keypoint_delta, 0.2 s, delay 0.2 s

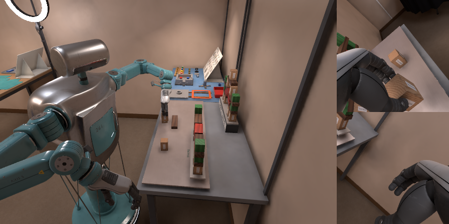R -152 526 359, 1 100 0, 100 -1 -7, 53, tips 15 13 124, 21 81 125, 4 81 125. L -37 592 1002, 0 100 1, -3 -1 100, 35, tips 15 -23 124, 21 -72 125, 4 -73 125. Base. Camera 729, -1 51 86, 100 3 0

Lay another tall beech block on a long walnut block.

R500500500t500501500i500499500m500499500 L540442431487500481513499516t501485497i500510498m500504499 B500500500
